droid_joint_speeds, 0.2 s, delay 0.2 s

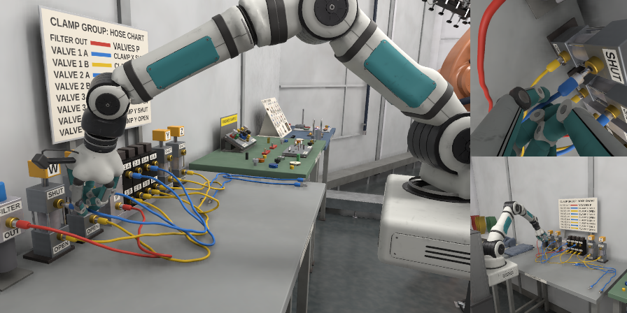R joints -29 43 74 -21 47 121, 727 296 129, 39 -8 -92, 14 -98 15, 16, tips 0 -11 148, -20 6 93, 16 22 147, -7 8 147, 12 4 124. Torso joints 670. Base. Camera 159 806 393, 40 -89 -22, -91 -41 1

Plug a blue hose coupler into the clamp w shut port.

[0.00, 0.04, -0.05, 0.01, 0.01, -0.01, 1.00, 0.000, 0.000, 0.000, 0.000, 0.000, 0.000, 0.000, 0.000, 0.000, 0.000, 0.000, 0.000, 0.000, 0.000, 0.000, 0.000, 0.000, 0.000, 0.00]
